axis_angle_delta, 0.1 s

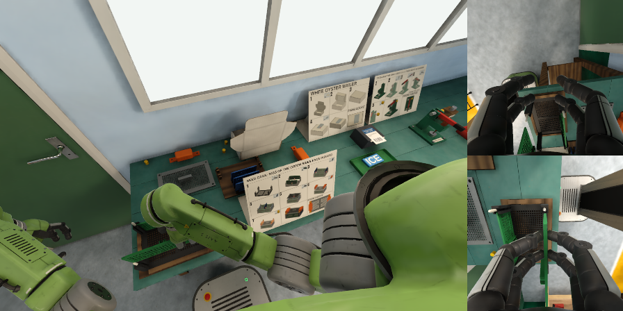R 300 63 1036, 0 0 -100, -100 0 0, 0, tips 18 -7 146, 18 8 146, -18 8 146, -18 -7 146. L 406 454 1032, 0 0 -100, 98 -19 0, 34, tips 19 25 147, 18 -25 147, -18 -25 147, -18 25 147. Base. Head -20 53. Camera 102 -23 1679, 56 -21 -80, -34 -94 0

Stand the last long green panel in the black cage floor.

right position: 0.2 0.0 -0.9; rotation: 1.00 0.05 -0.05 1.6; thumb: 0.0 2.3 -1.4; index: 0.0 -3.5 -2.4; middle: 0.0 -3.1 -1.9; ring: 0.0 2.9 -1.8
left position: 0.0 0.0 0.0; gripper: 3.4; thumb: 0.0 0.1 0.0; index: 0.0 0.0 0.0; middle: 0.0 -0.1 -0.1; ring: 0.0 0.1 0.0
base: 0.0 0.0 0.0
